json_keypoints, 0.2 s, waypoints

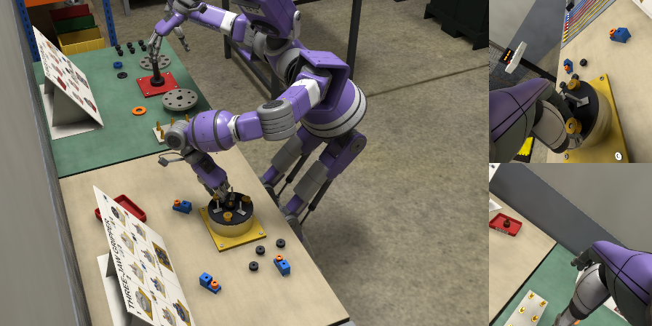R 422 -156 332, 0 0 -100, 100 0 0, 96, tips 15 -12 123, 21 106 124, 4 106 125, -13 107 122. L 469 312 90, -23 -9 -97, 36 -93 0, 14, tips 15 -26 124, 15 -68 125, 6 -44 74, -10 -40 66. Base. Camera 888 1447 1211, -32 -70 -64, -90 43 -2
{"right": {"points": [421.8, -155.8, 451.9, 363.6, -155.9, 332.0, 479.6, -155.9, 331.8], "thumb": [14.9, -11.9, 123.1], "index": [21.1, 105.6, 124.2], "middle": [3.9, 106.2, 125.3], "ring": [-12.6, 106.7, 121.6]}, "left": {"points": [496.1, 323.4, 206.1, 474.8, 296.4, 89.8, 462.4, 328.6, 89.7], "thumb": [15.4, -26.4, 124.2], "index": [15.3, -67.9, 125.2], "middle": [6.3, -43.7, 73.7], "ring": [-9.8, -40.0, 65.5]}, "base": [0.0, 0.0, 0.000]}

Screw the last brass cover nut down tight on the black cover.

{"left": {"points": [496.6, 322.1, 206.1, 473.1, 298.6, 89.8, 464.0, 326.8, 89.7], "thumb": [15.4, -29.4, 124.2], "index": [15.3, -64.7, 125.2], "middle": [6.5, -43.5, 73.5], "ring": [-9.8, -40.0, 65.2]}, "base": [-0.1, 0.1, 0.000]}
